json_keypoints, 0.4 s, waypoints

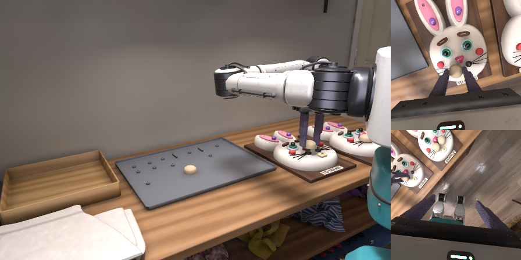R 371 -32 1091, 0 0 -100, 0 -100 0, 128. L 389 299 852, 0 0 -100, 69 -72 0, 43. Base. Camera -638 216 1238, 84 43 -33, 45 -89 -3
{"right": {"points": [370.9, -32.0, 1211.0, 370.9, 42.0, 1091.1, 370.9, -106.0, 1091.0]}, "left": {"points": [389.0, 299.1, 972.3, 411.1, 276.0, 852.4, 367.3, 322.0, 852.2]}, "base": [0.0, 0.0, 0.000]}

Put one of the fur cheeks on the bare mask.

{"right": {"points": [370.8, -32.1, 1210.9, 370.7, 41.9, 1090.9, 370.7, -106.1, 1090.9]}, "left": {"points": [388.8, 299.1, 957.9, 407.9, 279.2, 837.9, 370.2, 318.8, 837.8]}}
